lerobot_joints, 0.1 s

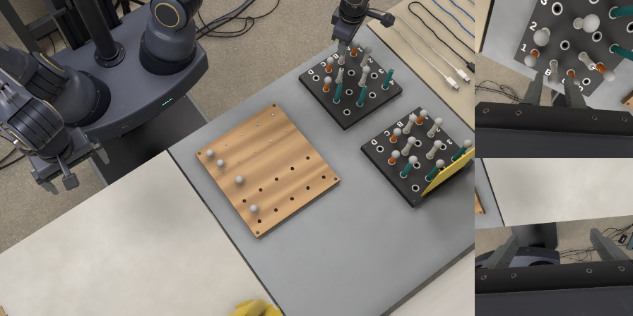R joints -11 4 4 94 -20 87 16, 385 -224 1060, 0 0 -100, 0 -100 0, 110. L joints 33 18 -6 87 -16 63 -7, 381 515 899, 0 0 -100, 43 -90 0, 32. Torso joints 430. Base. Camera 939 -141 2063, -36 19 -92, 56 83 -5
{"right_j1.pos": -10.6, "right_j2.pos": 4.2, "right_j3.pos": 3.8, "right_j4.pos": 94.1, "right_j5.pos": -19.7, "right_j6.pos": 87.2, "right_j7.pos": 16.3, "right_grip.pos": 100, "left_j1.pos": 33.1, "left_j2.pos": 17.6, "left_j3.pos": -5.7, "left_j4.pos": 87.4, "left_j5.pos": -15.5, "left_j6.pos": 63.2, "left_j7.pos": -7.3, "left_grip.pos": 29, "t1.pos": 429.6, "forward.pos": 0.0, "left.pos": 0.0, "turn_left.pos": 0.0}

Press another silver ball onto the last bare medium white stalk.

{"right_j1.pos": -10.6, "right_j2.pos": 4.2, "right_j3.pos": 3.8, "right_j4.pos": 94.1, "right_j5.pos": -19.7, "right_j6.pos": 87.2, "right_j7.pos": 16.3, "right_grip.pos": 100, "left_j1.pos": 31.0, "left_j2.pos": 15.2, "left_j3.pos": -5.2, "left_j4.pos": 85.7, "left_j5.pos": -15.9, "left_j6.pos": 68.0, "left_j7.pos": -5.8, "left_grip.pos": 29, "t1.pos": 429.7, "forward.pos": 0.0, "left.pos": 0.0, "turn_left.pos": 0.0}
